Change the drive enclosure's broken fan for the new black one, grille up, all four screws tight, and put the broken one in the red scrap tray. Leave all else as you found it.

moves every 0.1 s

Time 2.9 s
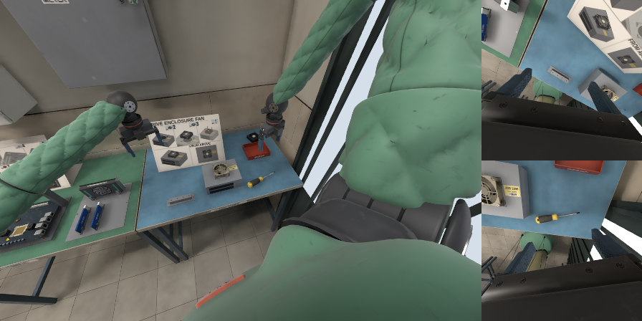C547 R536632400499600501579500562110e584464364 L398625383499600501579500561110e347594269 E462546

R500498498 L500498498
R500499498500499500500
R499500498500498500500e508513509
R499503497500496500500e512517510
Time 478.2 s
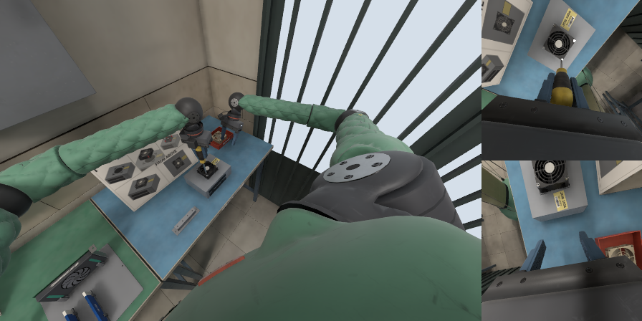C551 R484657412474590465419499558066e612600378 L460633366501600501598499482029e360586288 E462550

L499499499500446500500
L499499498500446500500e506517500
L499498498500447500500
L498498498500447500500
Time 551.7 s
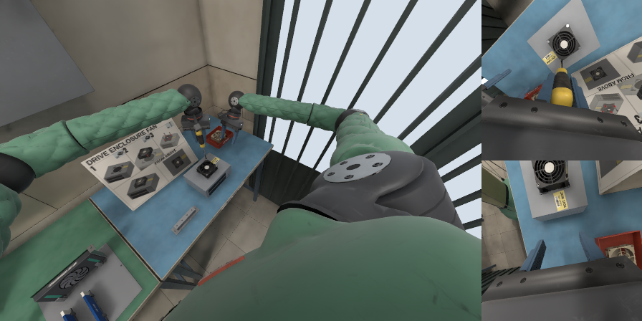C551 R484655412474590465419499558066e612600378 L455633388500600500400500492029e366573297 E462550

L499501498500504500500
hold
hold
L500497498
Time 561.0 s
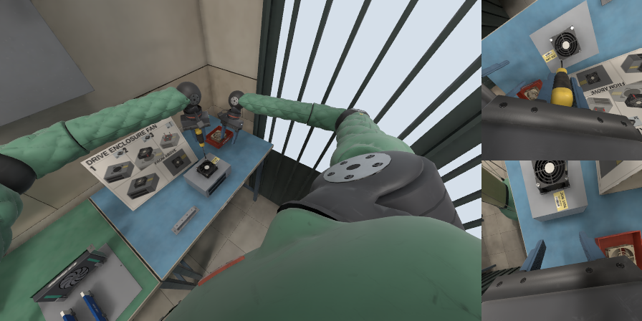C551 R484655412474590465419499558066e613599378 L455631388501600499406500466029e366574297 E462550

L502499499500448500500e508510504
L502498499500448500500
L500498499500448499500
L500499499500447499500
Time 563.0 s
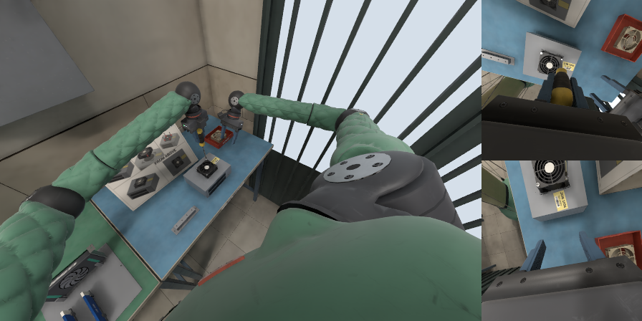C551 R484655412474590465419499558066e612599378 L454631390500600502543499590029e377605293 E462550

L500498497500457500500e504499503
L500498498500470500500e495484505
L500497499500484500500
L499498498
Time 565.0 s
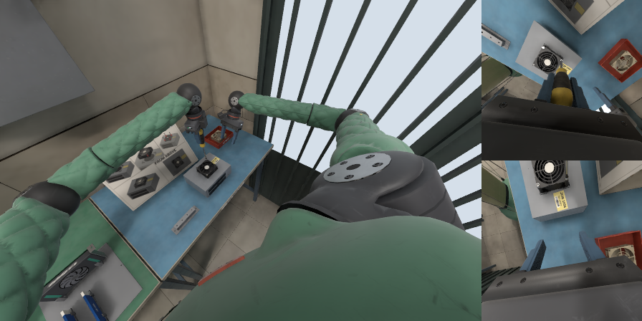C551 R484655412474590465419499558066e612600378 L454633390499600501529499596029e374601294 E462550

L501501498501538500500
L501501498501538500500
L501501498501537500500
L501501499500538500500
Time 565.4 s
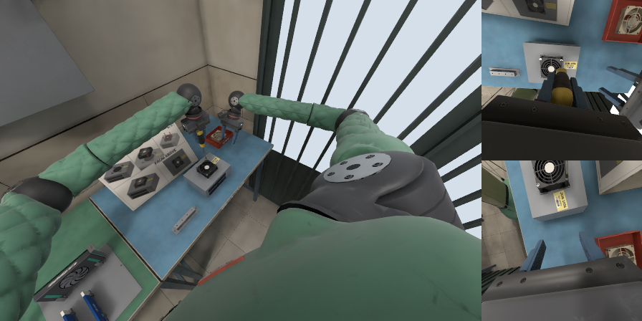C551 R484655412474590465419499558066e612600378 L455633390500600502575499566029e372596295 E462550

L501501499500538500500
L502502499500538500500
L502501499500538500500
L502501497501538500500
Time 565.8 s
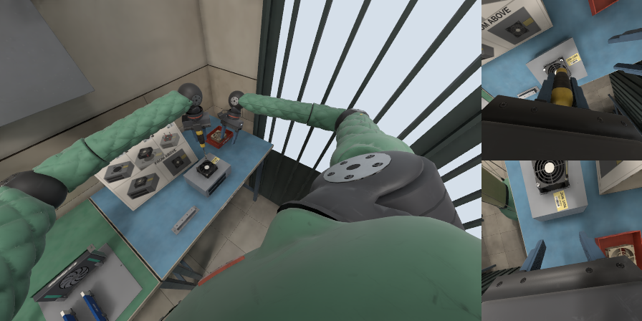C551 R484655412474590465419499558066e612600378 L455633391500600502599499517029e371592296 E462550

L502501497501538500500
L502501498500539500500
L500501498500538499500
L500502498500538499500
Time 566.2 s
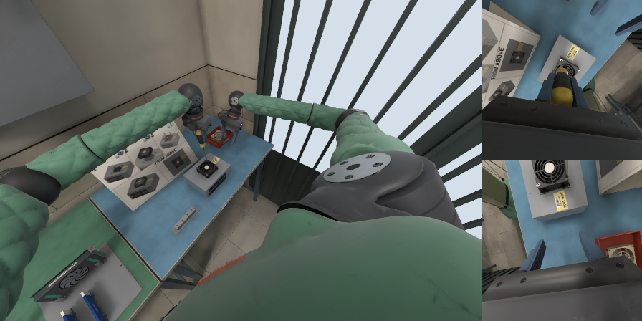C551 R484655412474590465419499558066e612600378 L456633390502600502592499462029e370588296 E462550

L502501498500538500500
L501501498500538500500
L501501496501538500500
L501502496501538500500
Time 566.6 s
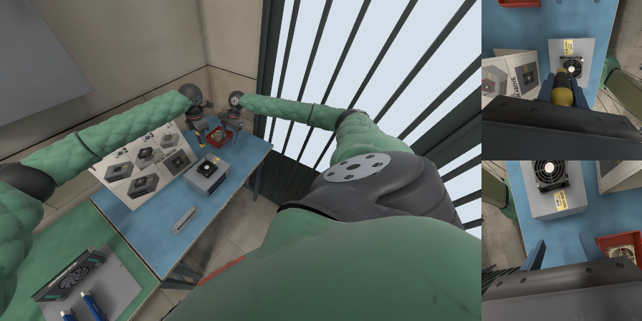C551 R484655412474590465419499558066e612600378 L456633390501600502558500419029e369584297 E462550

L501501497500539500500
L501501497500538500500
L501502497500538500500
L500502497500539500500
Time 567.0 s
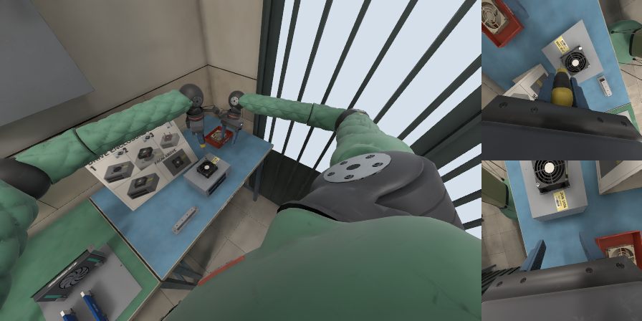C551 R484655412474590465419499558066e612600378 L456633389501600501507500400029e369581297 E462550

L498501497500539499500
L498501497500538499500
L499502497500538500500
L501502497500539501500
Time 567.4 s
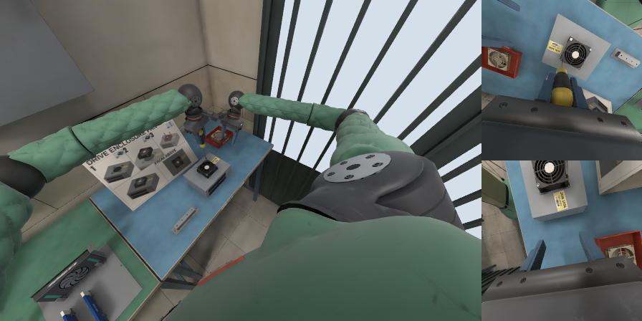C551 R484655412474590465419499558066e612600378 L456633389502600500452501412029e367579297 E462550

L501502497500539501500
L499501497500538500500
L497501498500538499500
L499502498500538500500
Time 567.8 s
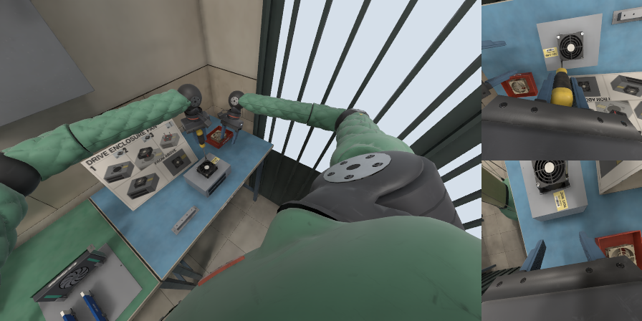C551 R484655412474590465419499558066e612600378 L455633388502600499413501450029e367576297 E462550

L500502498500538501500
L500502497501535501500
L499501498500528500500
L499501498500517500500
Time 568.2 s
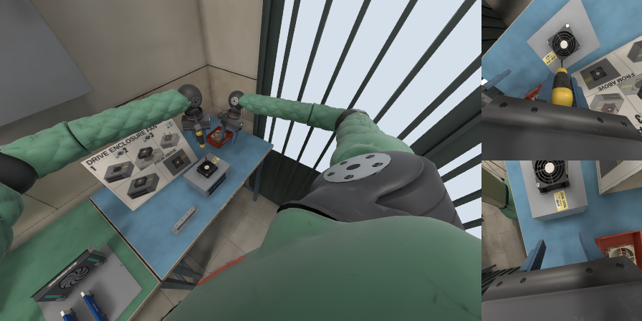C551 R484655412474590465419499558066e612600378 L455633388500600499400500493029e366574297 E462550

L500501498500507500500
hold
hold
R500498498 L500497498
L499495498
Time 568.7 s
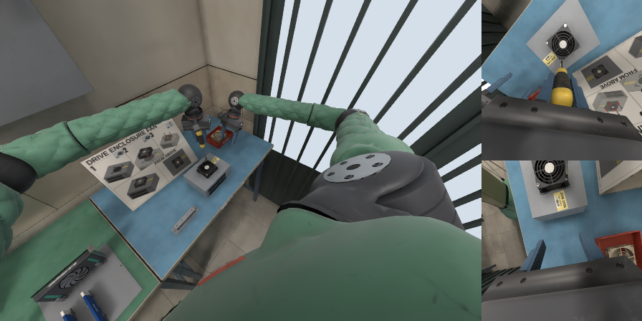C551 R484655412474590465419499558066e612599378 L455633388500600500400500496029e366573297 E462550

L499494498
L500494498500498500500
L501495498500489500500
L500497499500478499500
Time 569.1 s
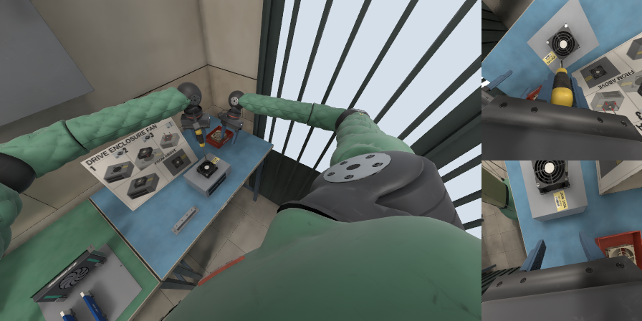C551 R484655412474590465419499558066e613599378 L455631388500600499401500489029e366573297 E462550

L500498499500464499500
L501498498500453500500
L502499498500449500500e508510504
L502499498500448500500
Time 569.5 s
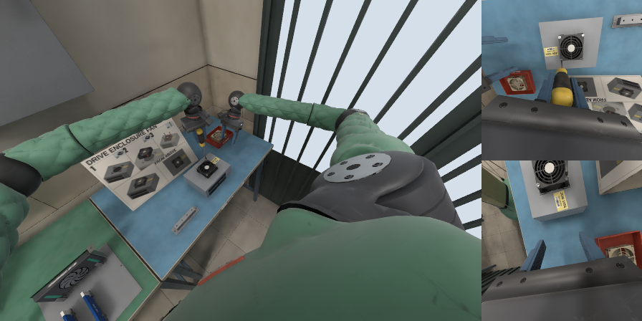C551 R484655412474590465419499558066e613599378 L456631388501600500427501432029e367577297 E462550

L501498499500448500500
L500498500499447499500
L500498500499447499500e508512504
L501499500500448500500
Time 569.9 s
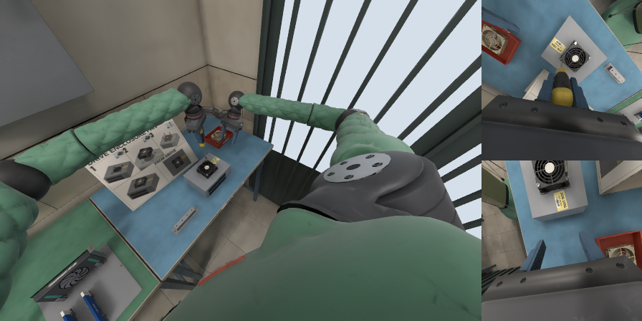C551 R484655412474590465419499558066e612599378 L456631389502600500495500400029e368582296 E462550

L500498500500447500500
L500498499500448500500
L500499499500448500500
L499499499500446500500e509514502
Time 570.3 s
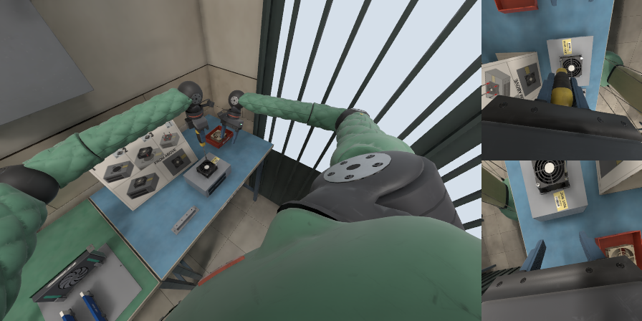C551 R484654412474590465419499558066e613599378 L457631389502600501566500425029e370587296 E462550

L498498499500446499500
L498498499500447499500
L500498498500448500500
L500498499499446500500e512516502
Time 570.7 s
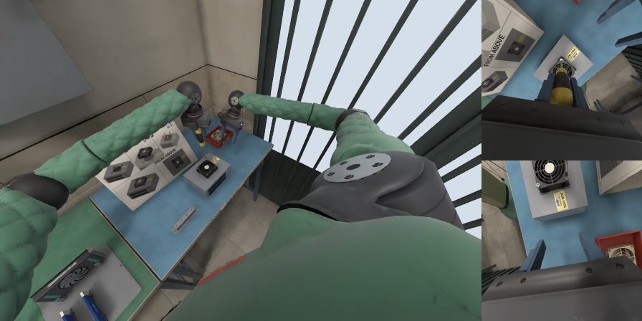C551 R484654412474590465419499558066e613599378 L456631390501600502600499496029e372594295 E462550

L498498498500448499500
L498499498500448499500
L499499498500447500500e513518501
L500498498500447500500
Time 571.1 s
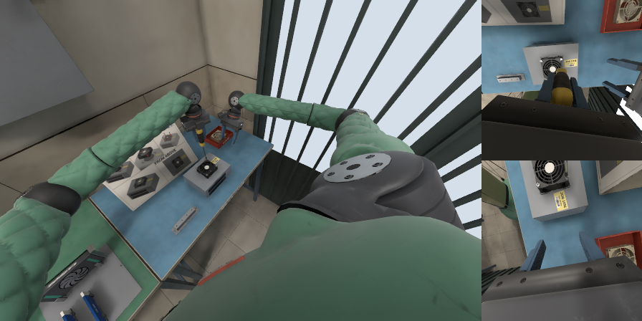C551 R484655412474590465419499558066e612599378 L455631390500600502574499568029e375602294 E462550

L499498497500448500500
L499499497500448500500e513517501
L500498498500458500500e504500503
L500498498500470500500e495485505
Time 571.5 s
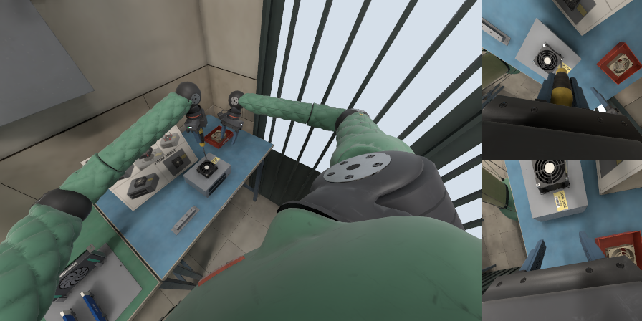C551 R484655412474590465419499558066e612599378 L454631390499600501511499599029e378608293 E462550

L499498498500484500500
Le501494503
hold
hold
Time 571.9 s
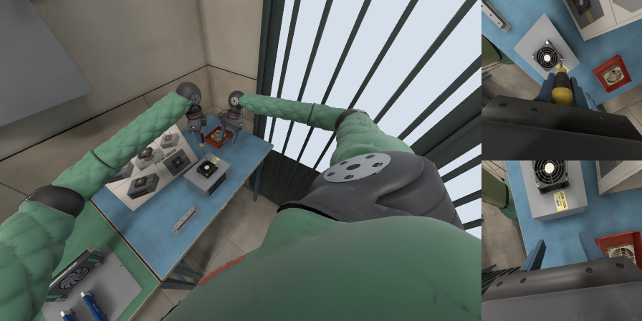C551 R484655412474590465419499558066e612600378 L454631389499600501496499600029e376604293 E462550

hold
L500499499
L500501499
L500504498
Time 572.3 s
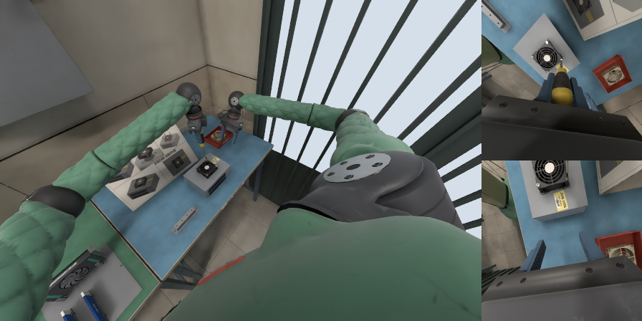C551 R484655412474590465419499558066e612600378 L454632390499600501497499600029e376604293 E462550

L500504498
L501503498
L501503498
hold
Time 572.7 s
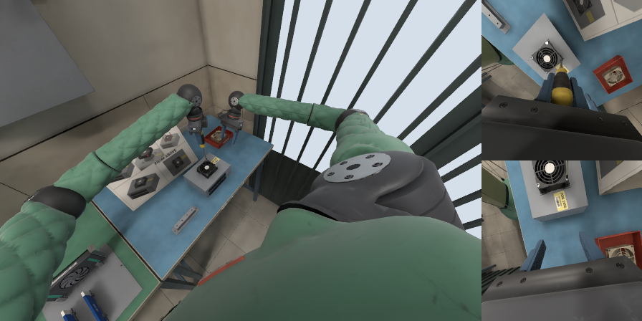C551 R484655412474590465419499558066e612600378 L454633390498600501497499600029e376605294 E462550

L500502499500501499500
L500502499500510499500
L500501499500520499500
L500501498501529499500
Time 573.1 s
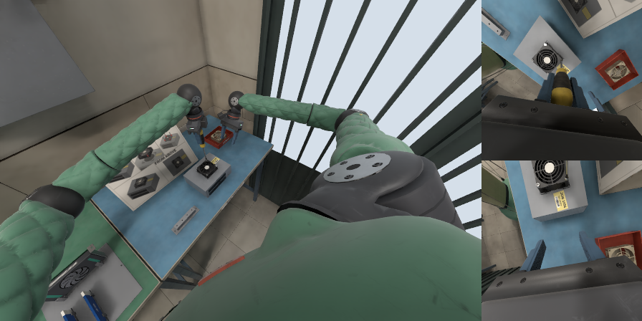C551 R484655412474590465419499558066e612600378 L454633390499600501511499599029e375604294 E462550

L501501498501535500500
L501501499501538500500
L501502500500538500500
L502501500500538500500
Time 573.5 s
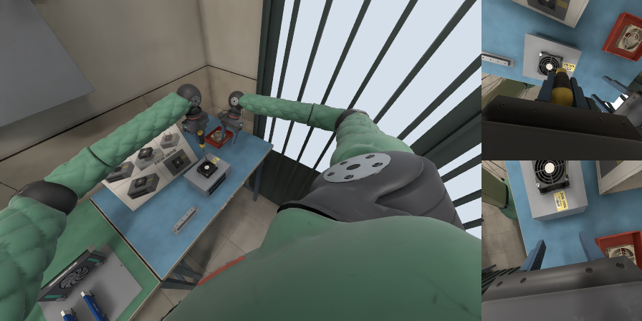C550 R484655412474590465419499558066e612600378 L454633391500600502559499581029e373599295 E462550

L502502498501539500500
L502502498501539500500
L502501499500538500500
L502501499500539500500
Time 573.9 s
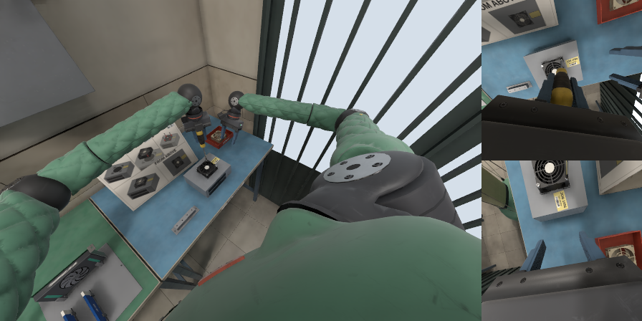C551 R484655412474590465419499558066e612600378 L455633391500600502593499536029e372594296 E462550

L502502497501538500500
L502502497501538500500
L502501498500538500500
L502501498500538500500
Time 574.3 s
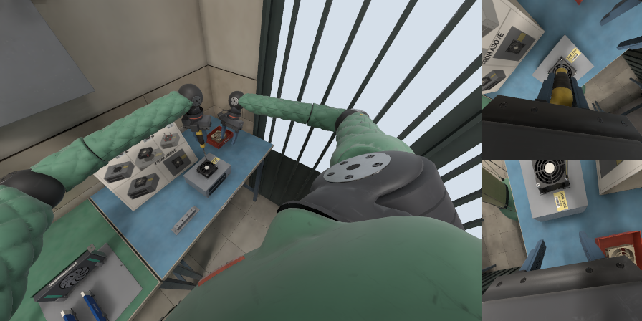C551 R484655412474590465419499558066e612600378 L456633391501600502598500482029e371590296 E462550

L502502498500539500500
L501502498500539499500
L500502497500538499500
L502501496501539500500
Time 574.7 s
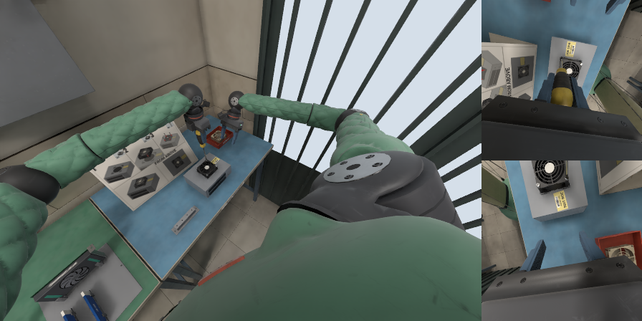C551 R484655412474590465419499558066e612600378 L456633390502600501574499432029e370586297 E462550

L501502496501538500500
L501502497500539500500
L501501497500538500500
L501502497500538500500
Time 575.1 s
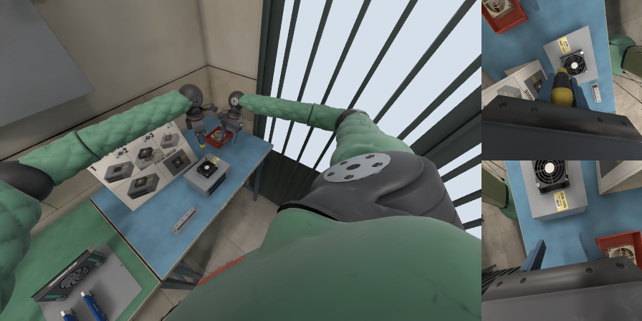C551 R484655412474590465419499558066e612600378 L456633389501600501527501404029e369583297 E462550

L501502497500538500500
L500502497500538500500
L499501497500538499500
L498501497500538499500
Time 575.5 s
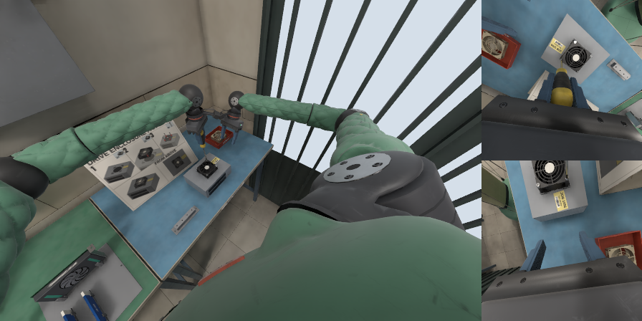C551 R484655412474590465419499558066e612600378 L456633389502600500471500404029e368580297 E462550

L499502497500538500500
L501502497500537501500
L501502498500538501500
L499502498500538500500
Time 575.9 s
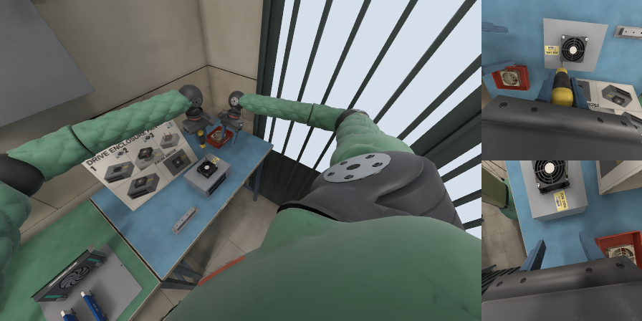C551 R484655412474590465419499558066e612600378 L456633389501600499426500433029e367577297 E462550

L499502498500539500500
L499502497501538500500
L499502497501534500500
L499502498500527500500
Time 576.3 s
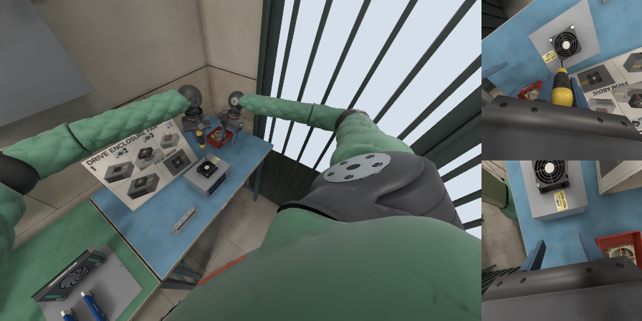C551 R484655412474590465419499558066e612600378 L455633388501600499402500481029e366575297 E462550

L499502498500517500500
L500502498500507500500
hold
hold
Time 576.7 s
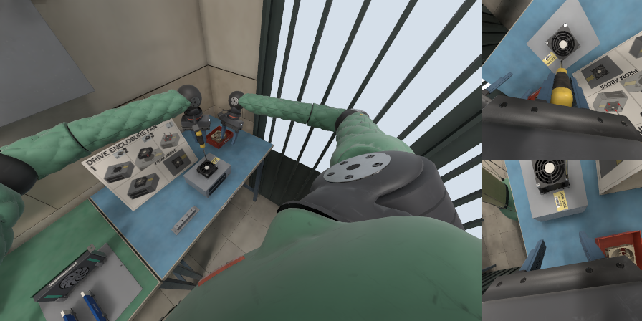C551 R484655412474590465419499558066e612600378 L455633388500600499400500496029e366574297 E462550

L500497498
L500495498
L500494498
L500494498500498500500
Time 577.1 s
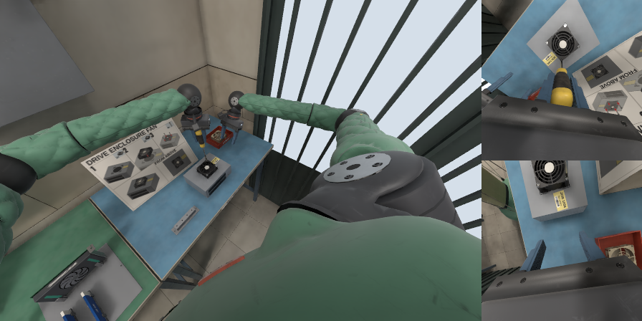C551 R484655412474590465419499558066e612599378 L455632388500600499400500496029e366574297 E462550

L500495498500489500500
L501497498500478500500
L502498498500464500500
L502498499500453500500
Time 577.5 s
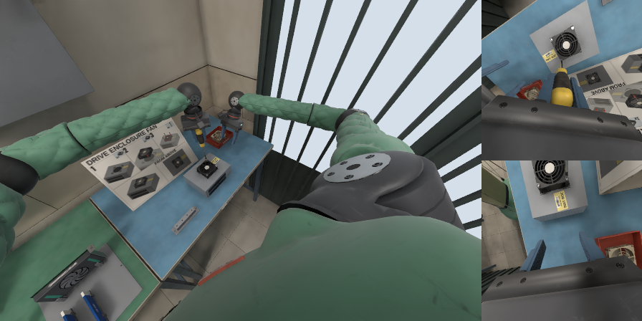C551 R484655412474590465419499558066e613599378 L455632388501600499406500465029e367575297 E462550

L502499499500448500500e507511503
L501499498500448500500
L501498499500446500500
L500498499500447499500
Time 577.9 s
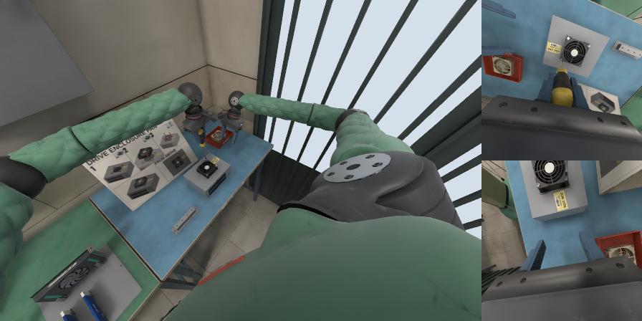C551 R484655412474590465419499558066e612599378 L456631388501600500457501410029e368580297 E462550

L500499499500447499500e509513503
L501499499500447500500
L501498501499448500500
L499499500499447499500
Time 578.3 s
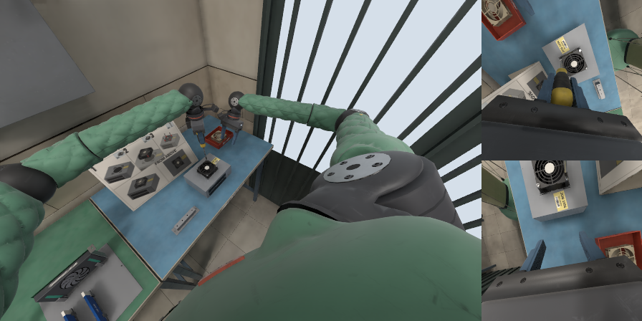C551 R484656412474590465419499558066e612600378 L457632389502600501534500406029e370586296 E462550

L499498500500447500500e508514502
L499498499500448500500
L500498499500448500500
L500498499500448500500e510515501
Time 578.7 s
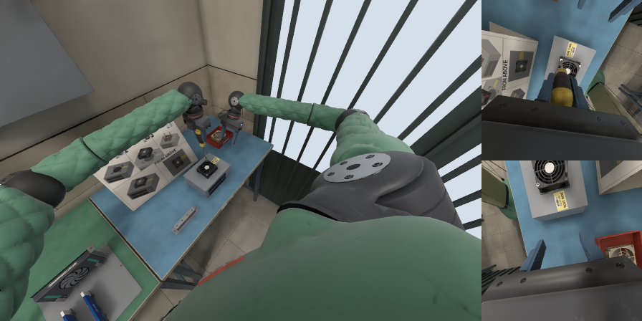C551 R484655412474590465419499558066e612599378 L456631390501600502590499457029e371592296 E462550

L498499498500446499500
L497498499500448499500
L500499498500448500500e511518501
L500498498500448500500
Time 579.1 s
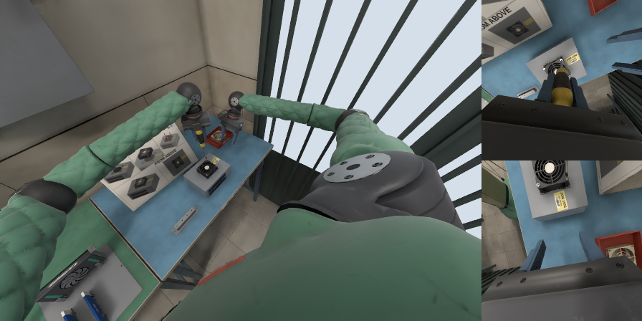C551 R484655412474590465419499558066e612600378 L455632390501600502594499533029e374599295 E462550

L500499497500446500500
L499498498500447500500e513518500
L499498497500447500500
L497498497500448499500e513517500
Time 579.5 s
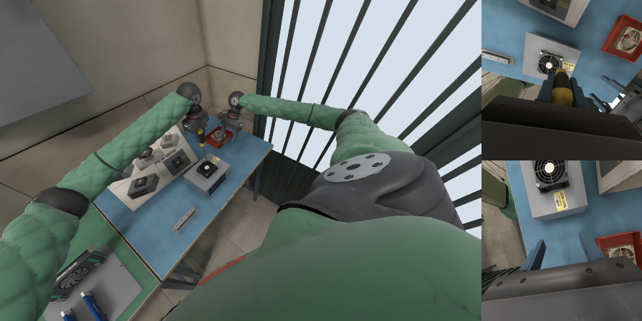C551 R484655412474590465419499558066e612600378 L455632390499600502542499591029e378608293 E462550

L499499497500458499500e505502502
L500498498500471500500e496485506
L500498498500484500500e496485506
hold
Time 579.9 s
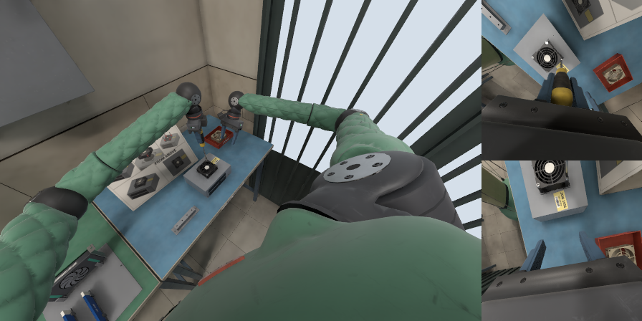C551 R484655412474590465419499558066e612600378 L454632389499600501497499600029e377606293 E462550

L500498498500499500500
hold
hold
hold
L500500499
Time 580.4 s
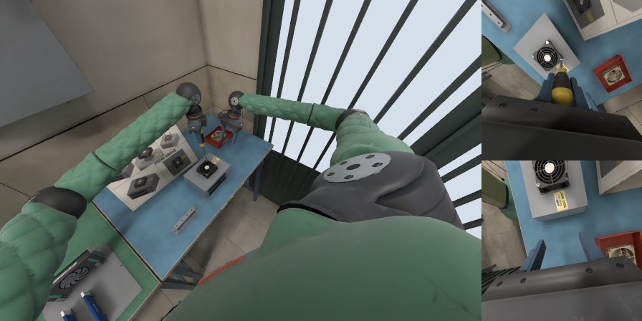C551 R484655412474590465419499558066e612600378 L454632389499600501496499600029e376605293 E462550

L499502499
L499504499
L500504498
L501503498
